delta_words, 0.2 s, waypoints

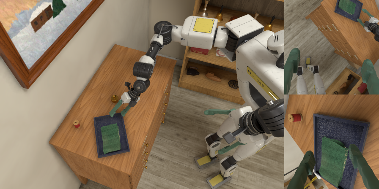R -141 1132 697, -56 80 -22, 70 60 40, 70. L 255 706 363, -33 89 31, -29 -41 86, 124. Camera 1242, 0 81 59, 100 0 0

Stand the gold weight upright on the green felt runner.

R left 3 up 1 away 21 tipaway 8 ccw 10 tipleft 1 open 4 L right 0
